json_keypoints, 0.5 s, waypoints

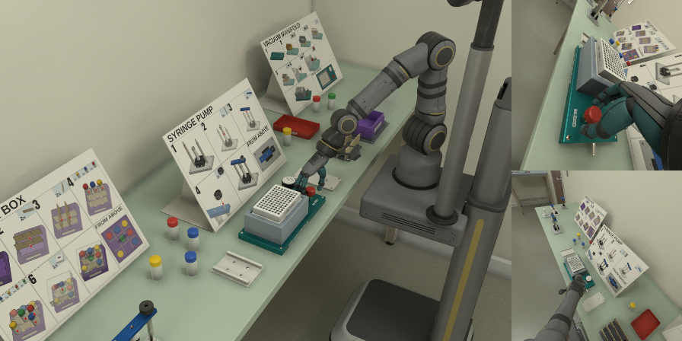R 285 310 57, -1 -1 -100, 53 84 -1, 41, tips 13 13 104, 18 66 106, 4 66 106. Base. Camera -202 1471 974, 41 -72 -56, -87 -50 -1
{"arm": {"points": [285.3, 311.4, 177.1, 268.2, 284.5, 57.5, 300.8, 336.1, 56.8], "thumb": [13.1, 12.6, 104.5], "index": [17.8, 66.1, 105.6], "middle": [3.7, 66.4, 105.6]}, "base": [0.0, 0.0, 0.000]}

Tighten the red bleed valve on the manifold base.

{"arm": {"points": [284.9, 310.1, 178.0, 293.8, 280.5, 58.1, 275.7, 338.9, 57.9], "thumb": [13.2, 13.2, 104.5], "index": [17.8, 66.1, 105.5], "middle": [3.7, 66.0, 105.5]}, "base": [0.0, -0.4, 0.000]}
